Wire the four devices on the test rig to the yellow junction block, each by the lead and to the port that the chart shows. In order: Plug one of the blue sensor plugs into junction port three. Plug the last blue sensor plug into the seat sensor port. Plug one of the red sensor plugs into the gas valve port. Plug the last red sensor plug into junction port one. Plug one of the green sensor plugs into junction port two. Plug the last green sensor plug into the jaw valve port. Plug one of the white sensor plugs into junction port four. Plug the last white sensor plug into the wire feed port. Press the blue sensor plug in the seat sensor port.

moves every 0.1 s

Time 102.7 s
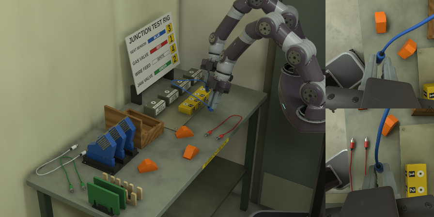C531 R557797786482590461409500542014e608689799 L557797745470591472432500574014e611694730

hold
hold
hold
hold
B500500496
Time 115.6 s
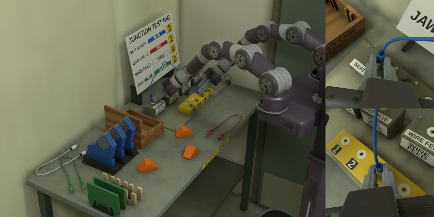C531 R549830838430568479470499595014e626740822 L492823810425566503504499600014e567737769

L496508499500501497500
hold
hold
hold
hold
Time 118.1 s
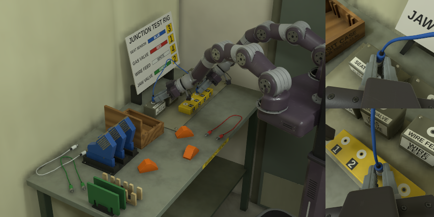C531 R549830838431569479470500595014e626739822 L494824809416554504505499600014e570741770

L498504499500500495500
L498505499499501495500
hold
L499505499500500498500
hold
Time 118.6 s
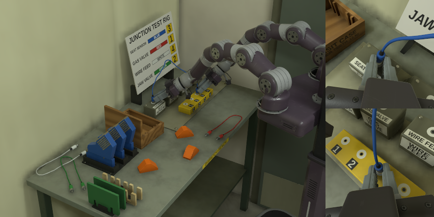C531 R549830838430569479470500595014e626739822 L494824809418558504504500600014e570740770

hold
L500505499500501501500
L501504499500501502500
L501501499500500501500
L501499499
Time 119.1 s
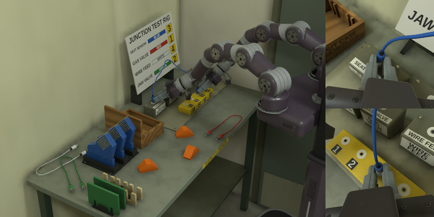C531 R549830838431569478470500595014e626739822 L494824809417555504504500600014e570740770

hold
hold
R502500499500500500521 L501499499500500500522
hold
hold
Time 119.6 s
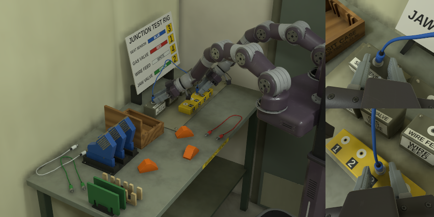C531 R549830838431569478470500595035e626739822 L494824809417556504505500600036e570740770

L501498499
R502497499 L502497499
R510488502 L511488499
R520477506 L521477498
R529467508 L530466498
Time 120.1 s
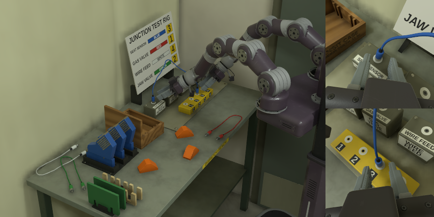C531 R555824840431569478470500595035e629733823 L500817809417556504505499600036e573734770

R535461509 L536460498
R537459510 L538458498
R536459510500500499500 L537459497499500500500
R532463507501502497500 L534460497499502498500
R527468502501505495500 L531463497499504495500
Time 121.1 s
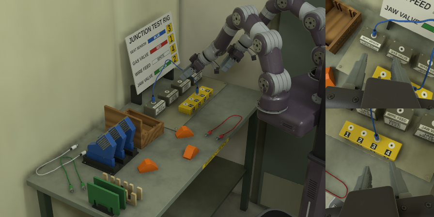C531 R580799840444583499497500600050e644697813 L528789806434573519528500596060e589695757

R510498485500515488500 L513499494496513488500
R510499484499515488500 L513500493495513488500
R510500484498515488500 L513501493495514488500
R509501485498514489500 L512501493495514488500
R508501485498514490500 L511502492494513489500
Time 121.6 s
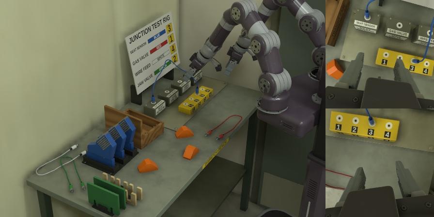C531 R585799832464593509524500597060e640689805 L535789803456586525551500586060e586687751

R508501483497514490500 L511503491494513490500
R509502482496515490500 L512504491493514490500
R510502483496516490500 L513504491493515490500
R510501483495516490500 L513504490493515490500
R510500482494516490500 L513505490492515491500
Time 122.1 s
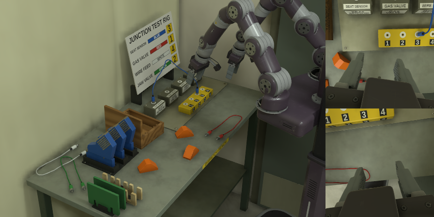C531 R589800824483598510548500588060e636687799 L540791798476594522569500572060e583685749

R510501482494516490500 L512505490491515491500
R509502481493515491500 L512505489491515492500
R509502481493515492500 L512505488491515493500
R509502480492515492500 L511506487491514493500
R509501479492516493500 L510506487490514494500
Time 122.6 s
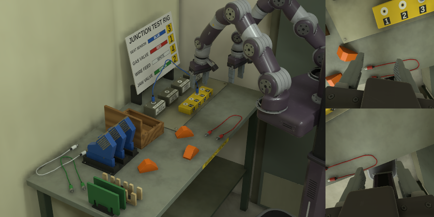C531 R594801813502600498573500568060e633689796 L546795792496600508588500548060e580687750

R509501479492516493500 L510507487490515495500
R509502479491515494500 L510507486490515496500
R508502479490515495500 L510508485490515496500
R508502479490516495500 L510509485489515497500
R508502479490516495500 L509509486489515498500
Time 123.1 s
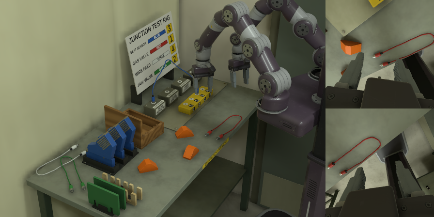C531 R598802802510598480590499544060e632690796 L551800784502599489598500521060e579691754

R507502479490516496500 L508509485489515498500
R507501478490516497500 L508510484489515498500
R507501478490516498500 L508511484490515499500
R507502478490516498500 L508511485490515500500
R506502478490516499500 L508511485490515501500
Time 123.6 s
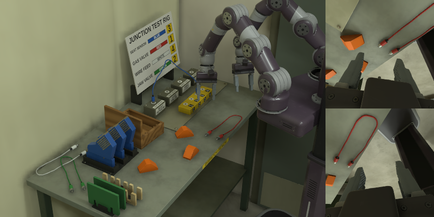C531 R601803790507592461599499515060e631691798 L555806776498595470600500493060e579695759

R506502477490516500500 L507512484490516502500
R507502477490516500500 L506514484490516502500
R507501477490516501500 L506514485490515503500
R506501477490516502500 L506515485490515503500
R506501476490516502500 L505517486490516504500
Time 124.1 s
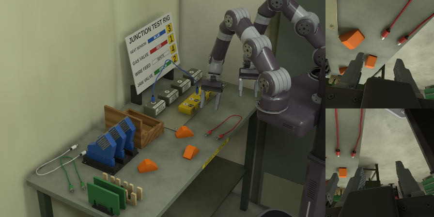C531 R604804777492583445599500485060e632691799 L557815768483588455593500464060e582701766

R506502475490517502500 L504518487490516504500
R507501475490517503500 L504519488491515505500
R507501474491516504500 L503520488491515506500
R507501475491515504500 L502521490491514506500
R508500475492514504500 L501521493492513506500
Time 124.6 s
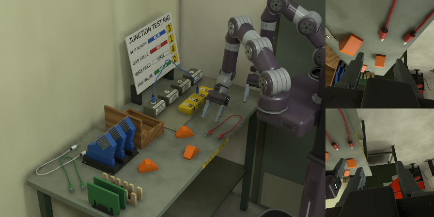C531 R607805764471572437590499457060e631694798 L559826762462576448580499440060e587714775

R507500480494512504500 L500517495494510506500
R505500485496508503500 L500512497496507505500
R503500492498504502500 L500507499
R502499497 L501502500499501501500
L501500499
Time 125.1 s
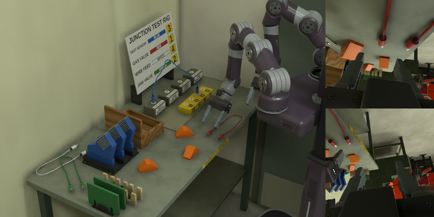C531 R609805759461568437585500448060e630697797 L559831762453571447575500434060e590722780

R501500499500500500500
hold
R501499499500500500533e505500498 L500499500500500500472
L499505499500498500500
L498513498500496500500
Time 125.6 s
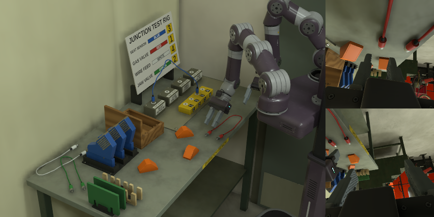C531 R609805759461568437585500447093e631697796 L558833761454571446576500435032e590723780

L498517499501496500500
L499517499501497500500
L500514499
L501511499
L501506499
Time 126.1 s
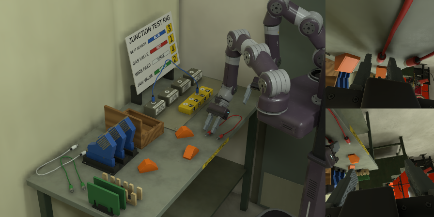C531 R609805759461568437585500448093e631697796 L558841761456571445578500438032e588732781

hold
hold
L501499499500500500468
hold
hold
hold
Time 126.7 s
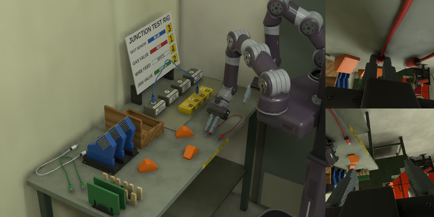C531 R609805759461568437585500448093e631697796 L558841761456571445578500438014e588732781

R497503499 L498497502501499499500
R487511500 L494490509505499497500
R475519501 L487486518509499494500
R465525503 L479488526512498491500
R459528503 L473491528513498489500
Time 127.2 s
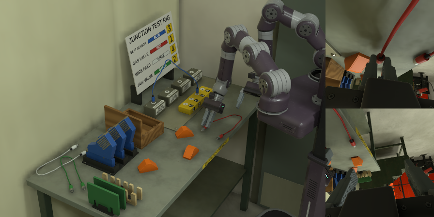C531 R599813759462568437585499448093e624705796 L552836768464580453580500440014e582724777

R456527500501500500500 L473493525514498490500
R455525494 L476495519514499491500
R456525489502500500500 L481495512512499491500
R460527486503500500500 L484495507510499493500
R468530486503500500500 L488496504508499495500
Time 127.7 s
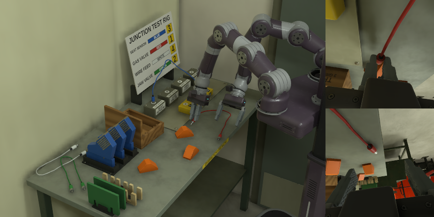C531 R576828756464569438586499449093e613720789 L540834778480594472581500442014e571718768

R477529488502500500500 L492496503506499497500
R487525493 L495496502503499498500
R495517498 L498497501
R500508500
L502499500500500500500
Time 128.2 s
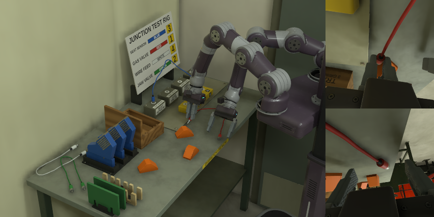C531 R569839752465571439586499449093e609732786 L536833779484596477582500443014e568717765

hold
hold
R502499499500496500500
R503499498500492500500
R504499498500491500500
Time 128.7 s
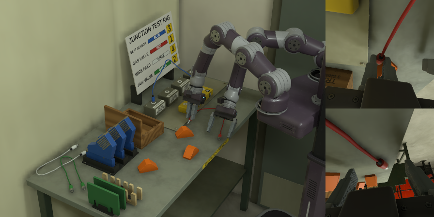C531 R569840752468571437589500454093e608733786 L536833779484596477582500443014e568717765

R504499499501491500500
R503499499501492500500
R503500499500493500460
R503500499500494500460
R502500499500496500460
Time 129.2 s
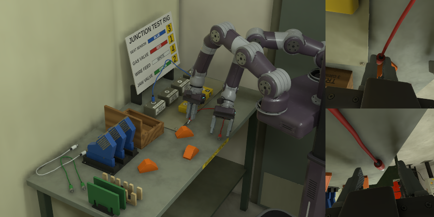C531 R570840751477571433594500467053e608734787 L536833779484596477582500443014e568717765

R502501499500498500482
R501503500
R501502500
hold
R502499500500500501465
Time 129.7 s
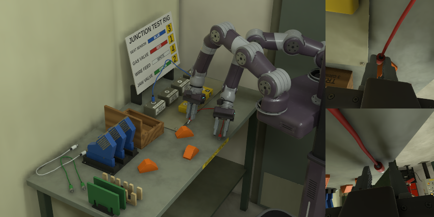C531 R570841751478571433595500469035e608735787 L536833779484596477582500443014e568717765

hold
R501500500500500500500
hold
hold
hold
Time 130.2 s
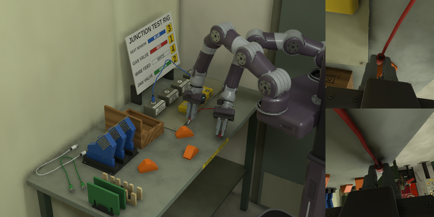C531 R570841751478571433595500469014e608735787 L536833779484596477582500443014e568717766

R501494501504498499500 L501490501504498498500
R502487502509495498500 L502480502507496496500
R503481503512492497500 L503472502509494494500
R503478505515490496500 L503469502509493494500
R502476509516489497500 L502467504509493494500
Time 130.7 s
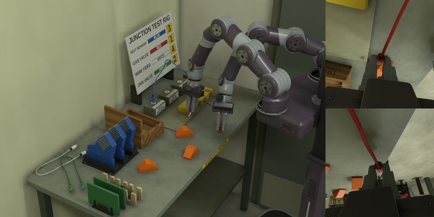C531 R571833753489583446598500481014e609725783 L537821780493599489587501450014e568707759

R501474512516489497500 L501466506509492495500
R500474516516489498500 L500466507508492495500
R500473518517489499500 L500466508508493495500
R498472521517490499500 L499465510508492496500
R497471523517490499500 L498464511508492497500
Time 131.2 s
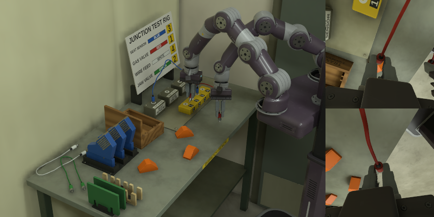C531 R570819763500596471600501501014e614711778 L536803784501600504593501463014e570696750

R496471526517489500500 L496464513509492497500
R494470530516488501500 L495464515509492497500
R492469533516488502500 L493465518509491497500
R490469535516489502500 L492465521509491497500
R487468536516489503500 L490467523509491497500
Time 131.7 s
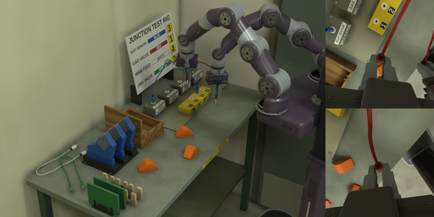C531 R565804780499600499598501522014e619702777 L532784794504598520598500479014e573689745

R486469537516488504500 L489470525510491498500
R483470538516488504500 L487473528511491499500
R481471537515488505500 L485477530511492499500
R479475535515488506500 L483483532511492499500
R477479533514487506500 L483489534512492500500
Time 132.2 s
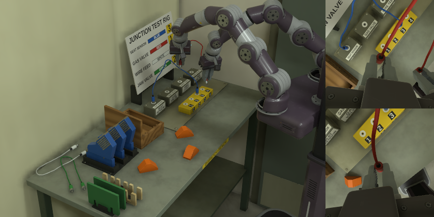C531 R555790799488596524590501544014e621698779 L524772810503592539600500494014e571691745

R476485530513487507500 L483497534512492500500
R476490526513486507500 L483505533512493500500
R476498521512486508500 L484514531512493501500
R477506517511486509500 L485523529512494501500
R478517514511486509500 L486532526511495502500
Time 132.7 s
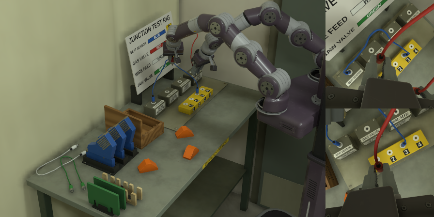C531 R541789811467587538576500565014e619701781 L514779827497582557600499506014e565702751

R480527510510485509500 L487540523510495502500
R484535506508486509500 L490547518509495502500
R488542502507487508500 L494551513508496502500
R492545500505488507500 L497550508507497501500
R496544498504490506500 L498546504505498501500
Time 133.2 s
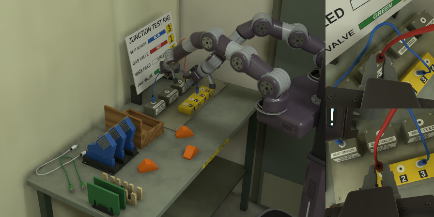C531 R533811813448576538559500581014e613715784 L510805835492573568599499512014e558721757

R499535498502493504500 L500536502504499502500
R501524498501495503500 L502525500
R502512499 L502512499
L502504498
hold
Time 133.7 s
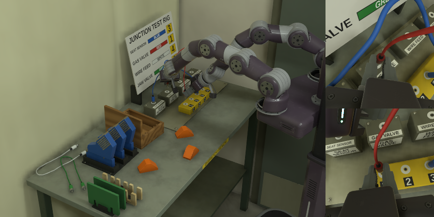C531 R533820813443574536554500584014e611724785 L509814835491571570599500513014e556729759

hold
hold
hold
L502499500
R502498501
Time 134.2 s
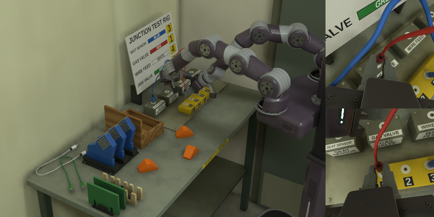C531 R533820813443574536554500584014e611725785 L509814835491571570599500513014e556730759

hold
hold
hold
R503507499502500502500 L502505500
R504514497503500504500 L502511500501500500500
R503515498 L501512500
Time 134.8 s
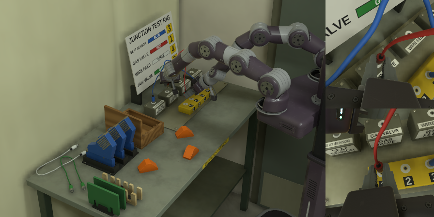C531 R534823813441571538554500584014e612728784 L509817835491571570599500513014e556732759

R502511499 L501509500
R502506500
R502501500501500501500 L502501500
R502499500
hold
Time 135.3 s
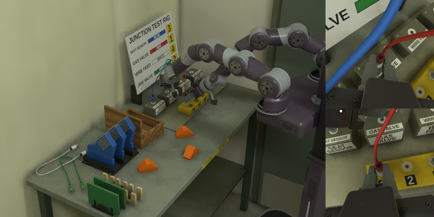C531 R534826813440570539554500584014e612731784 L509819835491571570599500513014e555734759

hold
hold
hold
hold
hold
R501499500 L502499499
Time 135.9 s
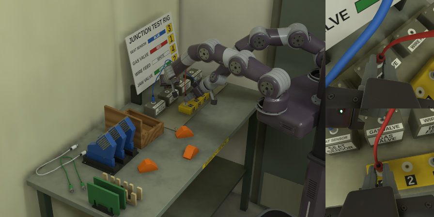C531 R534826813440570539554500584014e612731784 L509819835491571570599500513014e555734759

R501501500 L502501499
R501503500 L501503499
R502505500 L501505499
R502506500 L501506499
R501507500 L502507499
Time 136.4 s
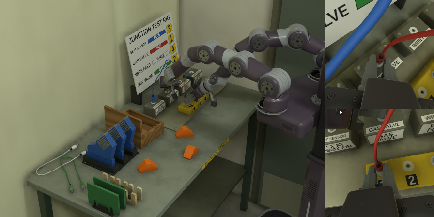C531 R534828812440570539554500584014e611733784 L509822835491570571599500513014e555736759

R501508500 L502508499
R502509500 L502509499
R502509500 L502509499
R502509500 L502509499498500499500
R502510500 L502510499
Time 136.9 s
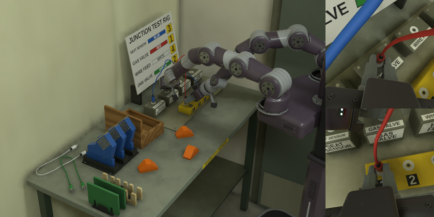C531 R534829812439568540554500584014e611735784 L509823835490569571599500513014e555738759

R502511500 L502510499
R502509500 L502510499
R502509500 L502508498
hold
R502508500
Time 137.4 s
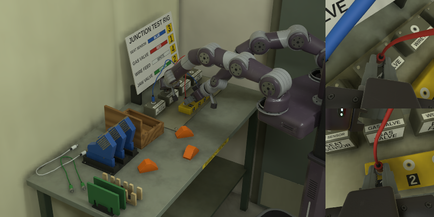C531 R534830812439568540554500584014e611736784 L509824835490569571599500513014e555740759

R502506500 L502505499
R502503500 L502502499
R502500500 L502500500
R501499500 L502498500
R501498500
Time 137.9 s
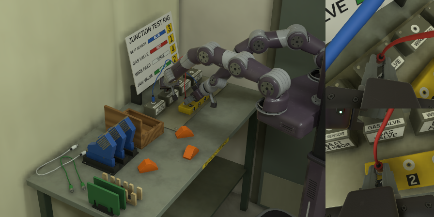C531 R534830812440570539554500584014e611735784 L509824835491571570599500513014e555738759

hold
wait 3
L502497500
hold
hold
R502498500500500500522 L502497500501500500522
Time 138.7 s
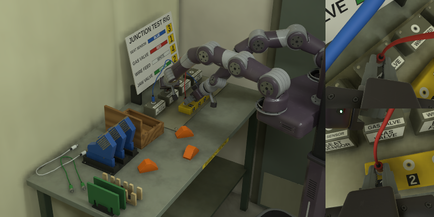C531 R534830812440570539554500584014e611735784 L509824835491571570599500513014e555737760

hold
hold
hold
R506494497 L502494494
R513484492 L503483485
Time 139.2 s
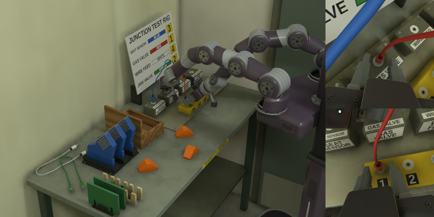C531 R534829812441570539554500584036e612733784 L509822834491571570599500513036e555736759

R522472486 L506471475
R529463482 L508463467
R533459480 L508458463
R533459480499500500500 L508458463
R532460482499501499500 L506460463
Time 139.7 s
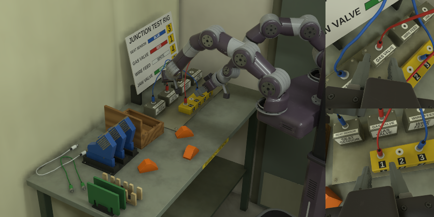C531 R549810803439570538554500584036e622712778 L512803817490570570599500514036e557713749

R532461488498502497500e522456492 L505461463498501499500e504478486
R532468498496504493500 L504466459494501499500
R532479510493507489500 L502473452490501499500
R531488518491509487500e506484506 L500481447488502498500e504472477
R531494522490508487500 L497488444485502497500
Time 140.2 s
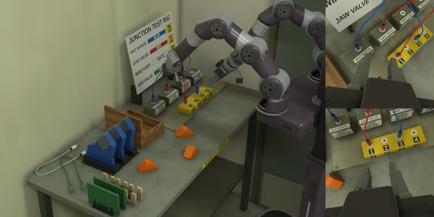C531 R565796804454581536561500579036e633693779 L512787794492578562599500512036e562695735

R532497522490507489524 L495493442483502497528
R534500523491506490500 L494497441482501498500
R534501523492504491500 L492498441481501498500
R535501523493503492500 L491499441481501498500
R536501522494502493500 L491499442481500498500
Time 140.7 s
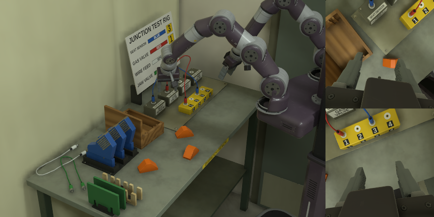C531 R582795816472592526568501573060e636685789 L507785763496593536600500510064e562689725

R535500521495501494500 L491498445483500498500
R529499518496501496500 L493497454486500498500
R521498513498501497500 L495496466490500499500
R514498508499501498500 L498497479494500500500
hold
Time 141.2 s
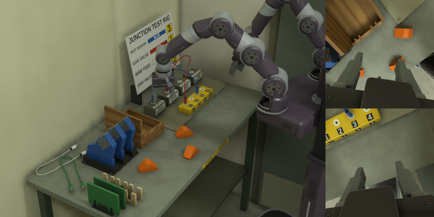C531 R594795824478596520569501572060e642682795 L503784742499599516600500510064e561689720

hold
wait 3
L501499500
hold
hold
hold
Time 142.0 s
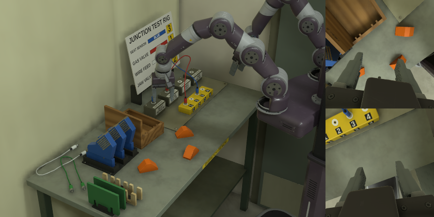C531 R595795824479596520569500572060e642682795 L503784741499599515600500510064e561689720

B501506497
B503516492
B506527486
B508537480
B510546476
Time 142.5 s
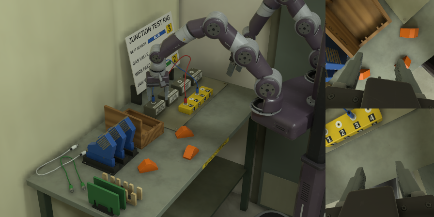C531 R590795821479596521572501569060e635682790 L495784742499599515600500506064e551689718

B512553472
B513559469
B514562467
B515563466
B515563467
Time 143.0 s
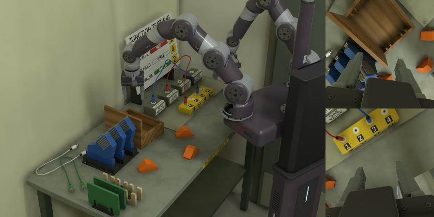C531 R572795813482596523580500560060e614682777 L469784745501599515600500494064e522689716

B513560469
B512555471
B511548474
B509539479
B506529485
